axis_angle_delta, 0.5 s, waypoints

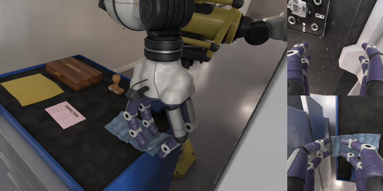R 861 123 29, 3 12 -99, -25 -96 -13, 42, tips 29 -34 235, 29 34 234, -29 34 234, -29 -34 235. L 517 868 133, 0 0 -100, 0 -100 0, 202, tips 29 117 235, 29 -117 234, -29 -117 234, -29 117 234. Camera 1250 206 417, -79 -29 -54, -40 91 10

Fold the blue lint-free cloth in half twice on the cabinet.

right position: 0.2 0.4 0.8; rotation: -0.98 0.19 -0.01 1.6; gripper: 4.3; thumb: 0.0 0.0 0.0; index: 0.0 0.2 0.0; middle: 0.0 0.1 0.1; ring: 0.0 0.0 0.0
left position: 0.0 0.0 0.1
